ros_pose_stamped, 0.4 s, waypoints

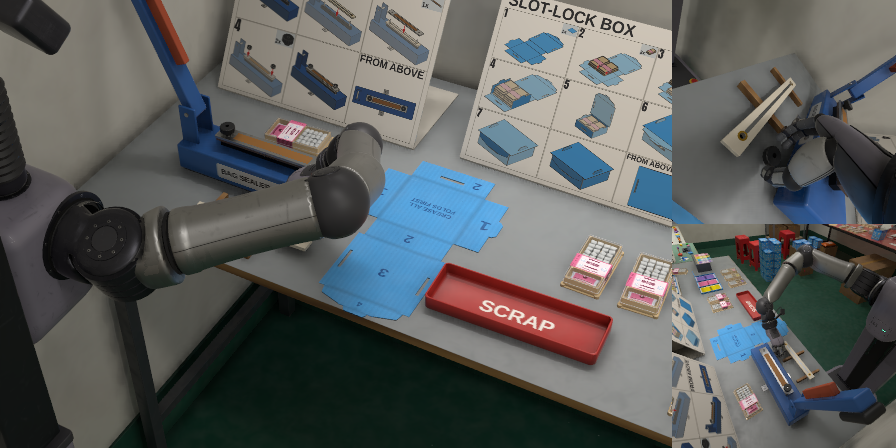R 469 -186 26, 0 0 -100, 0 100 0, 36, tips 13 15 104, 21 64 105, 5 63 105, -9 34 55. Camera -685 -938 1239, 64 39 -67, 49 -87 -3
pose: {position: {x: 0.4690, y: -0.1856, z: 0.0256}, orientation: {x: 0.001, y: 1.000, z: -0.001, w: 0.000}}
gripper: {position: 0.0359}
thumb: {thumb_x: 0.0126, thumb_y: 0.0151, thumb_z: 0.1039}
index: {index_x: 0.0205, index_y: 0.0641, index_z: 0.1047}
middle: {middle_x: 0.0054, middle_y: 0.0632, middle_z: 0.1051}
ring: {ring_x: -0.0087, ring_y: 0.0341, ring_z: 0.0554}

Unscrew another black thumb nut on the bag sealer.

pose: {position: {x: 0.4714, y: -0.1815, z: 0.1154}, orientation: {x: 0.100, y: 0.995, z: 0.000, w: 0.000}}
gripper: {position: 0.0360}
thumb: {thumb_x: 0.0126, thumb_y: 0.0151, thumb_z: 0.1038}
index: {index_x: 0.0206, index_y: 0.0642, index_z: 0.1046}
middle: {middle_x: 0.0050, middle_y: 0.0628, middle_z: 0.1054}
ring: {ring_x: -0.0087, ring_y: 0.0342, ring_z: 0.0548}
